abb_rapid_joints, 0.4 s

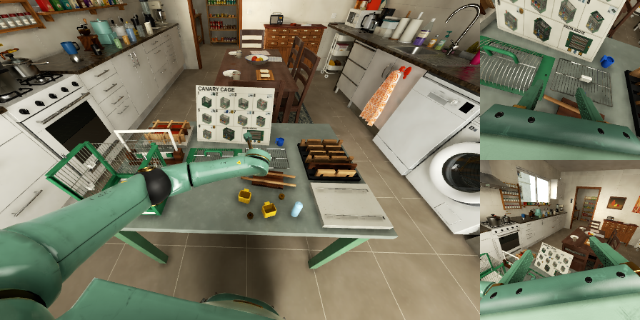R joints 94 56 -32 121 -126 75 -7, 467 -188 680, 81 59 -7, 58 -75 32, 110. L joints 61 10 -77 76 34 -92 -69, 624 55 121, 75 16 -64, 22 -98 1, 63. Torso joints 358. Base. Head 10 47. Camera 138 14 614, 68 12 -73, 17 -98 0
T_ROB_R: MoveAbsJ [94.1,56.0,-32.2,121.2,-125.5,75.1,-6.8], vmax, fine, tool0;
T_ROB_R: g_MoveTo 110.0;
T_ROB_L: MoveAbsJ [61.4,9.8,-77.3,76.2,33.5,-92.3,-69.0], vmax, fine, tool0;
T_ROB_L: g_MoveTo 63.3;
Set_torso [357.7];
Set_base [0.0,0.0,0.0];
Set_head [10.1,46.7];

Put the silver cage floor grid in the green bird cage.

T_ROB_R: MoveAbsJ [94.1,56.1,-32.2,121.3,-125.5,75.1,-6.7], vmax, fine, tool0;
T_ROB_L: MoveAbsJ [61.4,9.9,-77.3,76.4,33.5,-92.4,-68.9], vmax, fine, tool0;
Set_base [46.9,-10.3,-1.8];
